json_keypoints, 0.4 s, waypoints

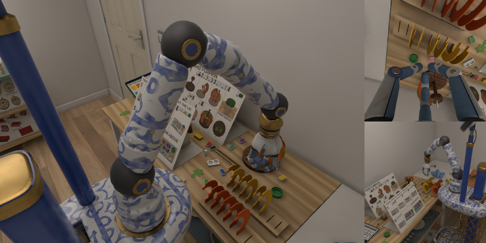R 470 -106 181, 2 0 -100, 14 99 0, 13, tips 0 -15 146, 13 7 147, -13 7 146. Base. Camera -58 -426 821, 44 67 -60, 80 -59 -6
{"arm": {"points": [467.7, -105.4, 301.3, 468.0, -122.1, 181.3, 472.7, -89.0, 181.4], "thumb": [0.0, -14.9, 146.5], "index": [12.8, 7.4, 146.6], "middle": [-12.6, 7.1, 146.2]}, "base": [0.0, 0.0, 0.000]}

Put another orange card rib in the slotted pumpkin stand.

{"arm": {"points": [341.3, -157.4, 294.0, 342.9, -174.3, 174.1, 342.9, -141.0, 174.0], "thumb": [0.0, -15.0, 146.5], "index": [12.6, 7.4, 146.8], "middle": [-12.7, 7.0, 146.2]}, "base": [0.0, 0.1, 0.000]}
